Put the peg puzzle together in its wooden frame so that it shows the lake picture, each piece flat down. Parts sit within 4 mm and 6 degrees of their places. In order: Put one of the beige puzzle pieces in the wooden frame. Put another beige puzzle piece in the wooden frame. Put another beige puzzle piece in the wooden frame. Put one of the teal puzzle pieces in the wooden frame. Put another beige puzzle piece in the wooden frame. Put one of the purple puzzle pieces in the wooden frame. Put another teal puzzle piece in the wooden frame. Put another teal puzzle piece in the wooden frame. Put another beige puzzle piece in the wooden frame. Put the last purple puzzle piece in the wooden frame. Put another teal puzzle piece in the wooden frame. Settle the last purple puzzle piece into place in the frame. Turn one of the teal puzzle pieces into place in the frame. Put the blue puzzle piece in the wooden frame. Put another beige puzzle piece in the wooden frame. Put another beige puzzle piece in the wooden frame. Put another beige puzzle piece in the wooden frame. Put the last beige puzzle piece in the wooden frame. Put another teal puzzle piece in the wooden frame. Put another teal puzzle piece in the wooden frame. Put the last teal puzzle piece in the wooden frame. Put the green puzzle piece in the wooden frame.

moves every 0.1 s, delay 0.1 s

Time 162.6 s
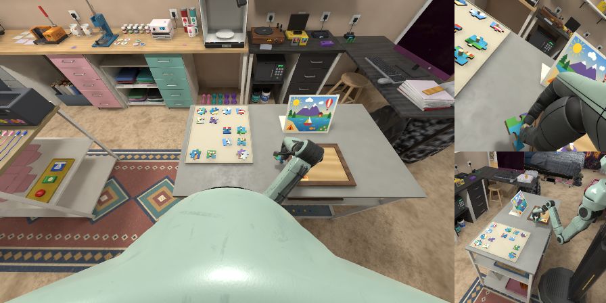C557 R578671350499600502527498596000t519544649i522569650m508554576r486551567e520660269 E500557

R546502491500517499500
R546503491500517498500
R546503491500518498500
R541504492500518499500
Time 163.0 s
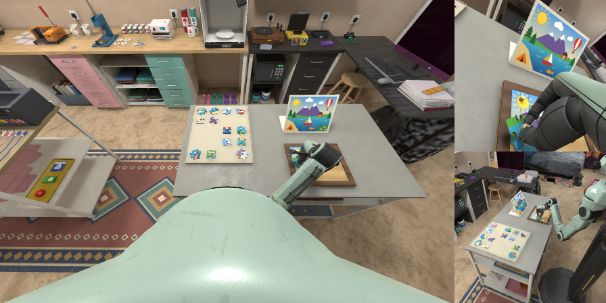C557 R599672345500600502551498586000t519544649i522569650m508554576r486551567e527658270 E500557

R534504493500517499500
R524504495500515499500
R515503498500513498500t503511496
R507504500499510498500
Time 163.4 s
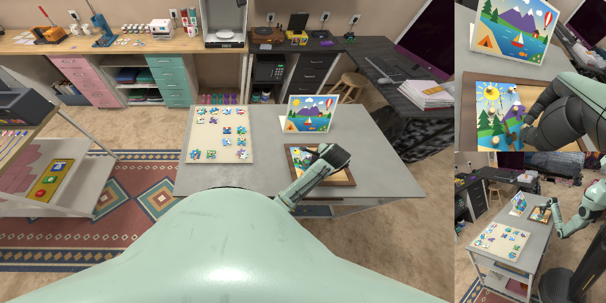C557 R611673342501600502570498572000t520544648i522569650m508554576r486551567e530657271 E500557

R503504501500508499500
R501506501500505499500
R499508501
R498509501
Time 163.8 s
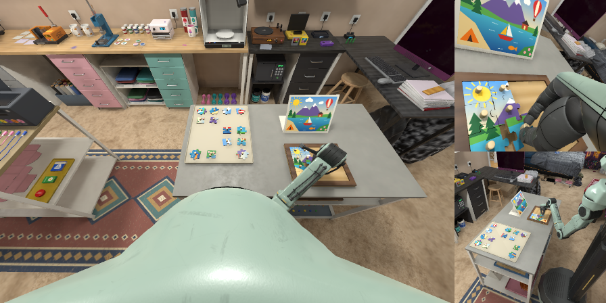C557 R612676342502600502575498566000t520544648i522569650m508554576r486551567e528657271 E500557

R499508500
R499507500
R499505500
hold
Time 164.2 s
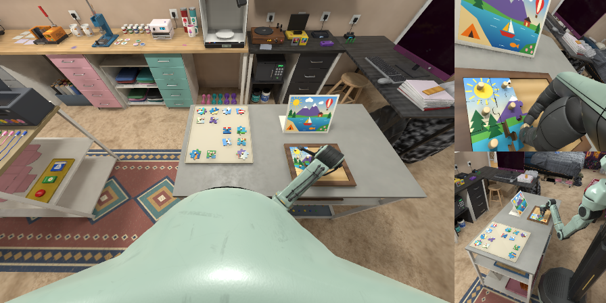C557 R612678342502600502575498566000t520544648i522569650m508554576r486551567e528658270 E500557

R498501500500501500500
hold
R499501501500500500500
hold
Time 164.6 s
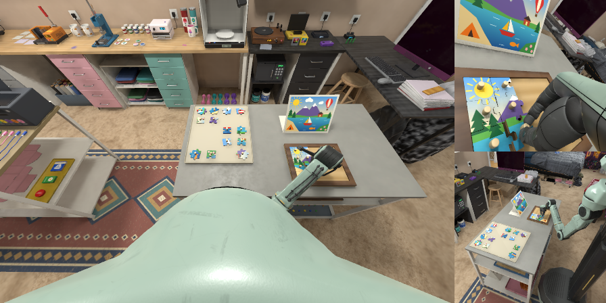C557 R612679342502600502575498566000t520544648i522569650m508554576r486551567e527658270 E500557

R499501500
R498501499
R498502498501501500500
R498503498501502499500
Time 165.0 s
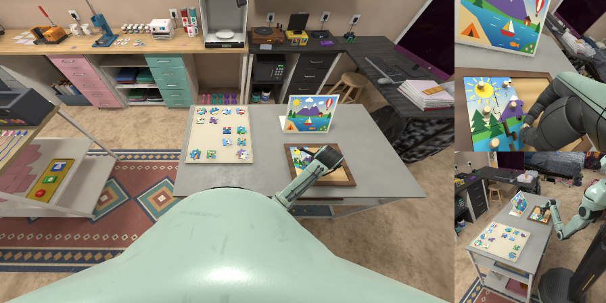C557 R612679341502600502576497565000t520544648i522569650m508554576r486551567e527658270 E500557

R498503499
R498503500
hold
hold
